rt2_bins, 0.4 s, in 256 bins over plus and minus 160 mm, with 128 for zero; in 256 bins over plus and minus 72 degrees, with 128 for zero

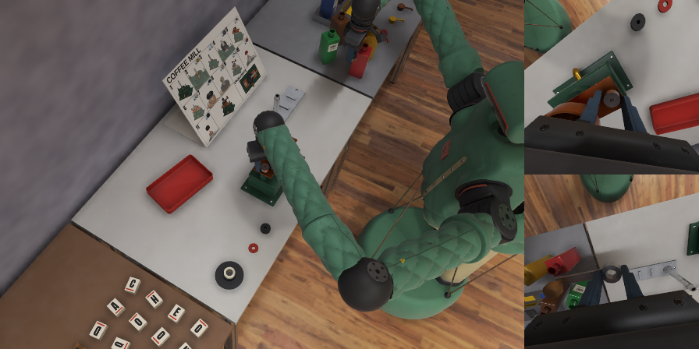R 509 -303 241, 0 0 -100, 38 93 0, 34. L 741 135 147, 0 1 -100, 92 39 0, 36. Camera 691 897 1384, 4 -51 -86, -99 -15 4

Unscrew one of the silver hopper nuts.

0 128 128 128 128 128 128 254 128 128 124 128 128 117 171
